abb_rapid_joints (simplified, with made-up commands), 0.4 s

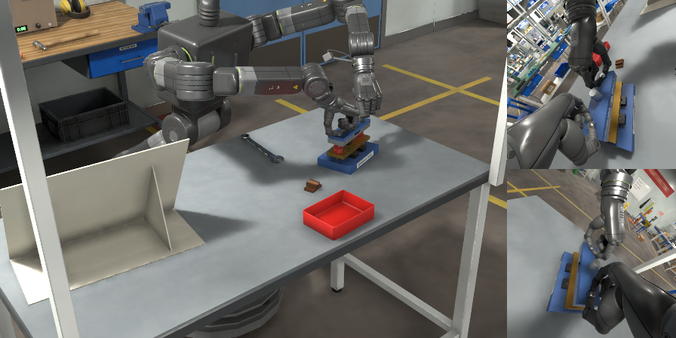R joints 116 33 -106 85 119 -50 -26, 568 -63 100, 0 0 -100, 35 94 0, 2, tips 18 34 106, 20 59 107, 7 43 67, -10 40 60, -21 39 55. L joints 119 34 -109 94 100 -45 8, 565 63 100, 0 0 -100, -64 77 0, 4, tips 17 -33 106, 18 -60 108, 7 -43 67, -10 -40 59, -21 -40 54. Torso joints 180. Base. Camera 1408 -1533 909, -54 69 -47, 80 60 -4
T_ROB_R: MoveAbsJ [115.5,32.7,-106.0,85.5,118.7,-49.6,-25.6], v10, fine, tool0;
T_ROB_R: g_MoveTo 2.4;
T_ROB_R: Set_thumb [18.2,33.8,106.1];
T_ROB_R: Set_index [19.6,59.0,107.5];
T_ROB_R: Set_middle [6.6,43.4,67.3];
T_ROB_R: Set_ring [-9.8,39.8,60.2];
T_ROB_R: Set_little [-20.8,39.3,54.7];
T_ROB_L: MoveAbsJ [118.6,34.2,-108.6,94.2,100.1,-44.8,8.4], v10, fine, tool0;
T_ROB_L: g_MoveTo 3.6;
T_ROB_L: Set_thumb [17.3,-33.0,106.2];
T_ROB_L: Set_index [18.2,-59.7,108.3];
T_ROB_L: Set_middle [6.6,-43.5,66.7];
T_ROB_L: Set_ring [-9.6,-40.3,58.9];
T_ROB_L: Set_little [-21.3,-40.3,53.7];
Set_torso [179.6];
Set_base [0.0,0.0,0.0];

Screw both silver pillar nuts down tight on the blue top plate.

T_ROB_R: MoveAbsJ [131.5,28.6,-125.7,98.7,94.8,-35.9,34.4], v200, fine, tool0;
T_ROB_R: g_MoveTo 0.0;
T_ROB_R: Set_thumb [18.2,39.6,102.5];
T_ROB_R: Set_index [19.6,51.5,103.6];
T_ROB_R: Set_middle [6.6,44.5,63.2];
T_ROB_R: Set_ring [-9.7,41.2,56.5];
T_ROB_R: Set_little [-20.9,40.3,52.1];
T_ROB_L: MoveAbsJ [107.0,30.6,-93.7,77.4,120.7,-62.9,-43.4], v200, fine, tool0;
T_ROB_L: g_MoveTo 0.0;
T_ROB_L: Set_thumb [18.2,-40.5,102.2];
T_ROB_L: Set_index [20.1,-50.3,103.3];
T_ROB_L: Set_middle [6.6,-44.5,63.2];
T_ROB_L: Set_ring [-9.6,-41.3,56.7];
T_ROB_L: Set_little [-21.3,-41.4,51.7];
